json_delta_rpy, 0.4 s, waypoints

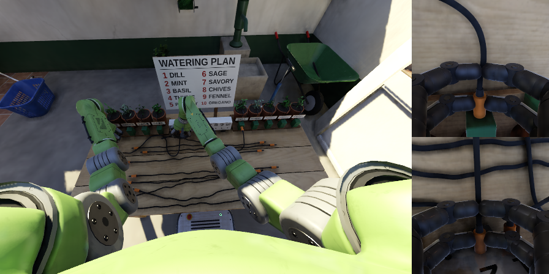R 550 127 43, -3 29 -96, 1 96 29, 0, tips 18 -8 131, 18 6 131, -18 10 130, -18 -12 130. L 547 514 41, -4 14 -99, 2 99 14, 0, tips 19 8 130, 18 -6 131, -18 -11 129, -18 11 129. Base. Camera 105 -2 738, 52 -3 -85, -6 -100 0

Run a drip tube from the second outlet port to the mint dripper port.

{"right": {"position": {"x": -1.7, "y": -0.6, "z": 0.0}, "rotation": {"roll": -0.1, "pitch": 0.1, "yaw": 0.0}, "grip": 0.05, "thumb": {"thumb_x": 0.0, "thumb_y": -7.7, "thumb_z": -1.5}, "index": {"index_x": 0.0, "index_y": 8.6, "index_z": -0.9}, "middle": {"middle_x": 0.0, "middle_y": 5.1, "middle_z": 0.1}, "ring": {"ring_x": 0.0, "ring_y": -3.0, "ring_z": 0.0}}, "left": {"position": {"x": -1.7, "y": 0.6, "z": -0.2}, "rotation": {"roll": 0.0, "pitch": 0.0, "yaw": 0.1}, "grip": 0.05, "thumb": {"thumb_x": 0.1, "thumb_y": 7.8, "thumb_z": -0.1}, "index": {"index_x": 0.0, "index_y": -8.5, "index_z": -1.0}, "middle": {"middle_x": 0.0, "middle_y": -3.6, "middle_z": 1.1}, "ring": {"ring_x": 0.0, "ring_y": 4.0, "ring_z": 1.1}}}
